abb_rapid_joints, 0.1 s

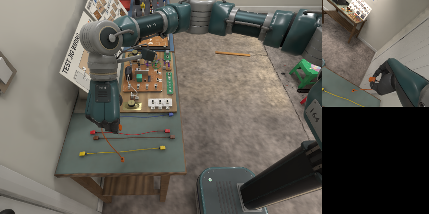R joints 81 36 -72 80 -74 75 131, 584 -48 1099, 3 0 -100, 0 100 0, 3, tips 15 34 124, 16 60 125, 7 45 63, -10 43 56, -22 42 51. Torso joints 777. Base. Camera 478 207 1550, -3 -57 -82, -100 3 1
MoveAbsJ [80.7,35.6,-71.6,80.4,-73.8,75.1,131.3], vmax, fine, tool0;
g_MoveTo 3.2;
Set_thumb [15.2,33.8,124.2];
Set_index [15.6,59.5,125.2];
Set_middle [6.8,44.5,63.3];
Set_ring [-10.1,43.2,55.7];
Set_little [-22.0,42.0,50.8];
Set_torso [777.0];
Set_base [0.0,0.0,0.0];

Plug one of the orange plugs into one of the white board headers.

MoveAbsJ [82.0,35.4,-70.9,79.7,-74.3,75.0,130.4], vmax, fine, tool0;
g_MoveTo 0.0;
Set_thumb [16.9,47.0,120.1];
Set_index [17.6,46.8,121.3];
Set_middle [6.7,44.5,63.6];
Set_ring [-10.3,43.5,55.4];
Set_little [-21.3,41.2,50.7];
